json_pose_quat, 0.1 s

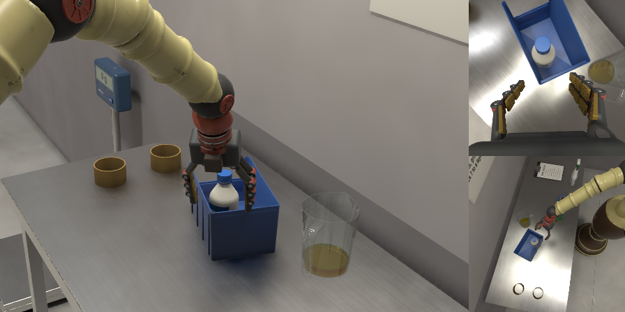R 687 346 159, 23 24 -94, 77 -63 3, 101. Camera 81 -655 845, 48 75 -45, 85 -53 2
{"arm": {"position": [0.687, 0.346, 0.159], "rotation": [0.060, -0.889, -0.424, -0.160], "gripper": 0.101}}

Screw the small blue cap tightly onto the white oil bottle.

{"arm": {"position": [0.680, 0.337, 0.123], "rotation": [0.082, -0.900, -0.370, -0.214], "gripper": 0.104}}
